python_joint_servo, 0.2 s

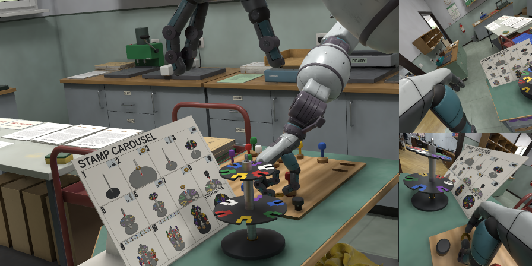R joints 108 39 -119 115 36 -35 82, 607 15 37, -12 22 -97, 87 49 1, 8, tips 25 36 133, 26 76 136, 9 54 85. L joints 32 74 34 111 79 -103 11, 511 605 489, 0 0 -100, -100 0 0, 119, tips 21 14 152, 30 -130 154, 6 -130 154. Torso joints 498. Base. Camera 241 1377 590, 38 -89 -25, -93 -37 -10
right.servo_j([1.889, 0.679, -2.077, 2.011, 0.635, -0.607, 1.425])
right.gripper.move(0.008)
right.move_thumb(0.025, 0.036, 0.133)
right.move_index(0.026, 0.076, 0.136)
right.move_middle(0.009, 0.054, 0.085)
left.servo_j([0.562, 1.292, 0.599, 1.929, 1.382, -1.789, 0.198])
left.gripper.move(0.119)
left.move_thumb(0.021, 0.014, 0.152)
left.move_index(0.030, -0.130, 0.154)
left.move_middle(0.006, -0.130, 0.154)
torso.move(0.498)
base.move(0.000, 0.000, 0.000)

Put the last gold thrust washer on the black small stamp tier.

right.servo_j([1.974, 0.677, -2.082, 2.052, 0.727, -0.627, 1.408])
right.gripper.move(0.005)
right.move_thumb(0.025, 0.038, 0.132)
right.move_index(0.027, 0.073, 0.134)
right.move_middle(0.008, 0.054, 0.084)
left.servo_j([0.560, 1.289, 0.600, 1.929, 1.379, -1.790, 0.196])
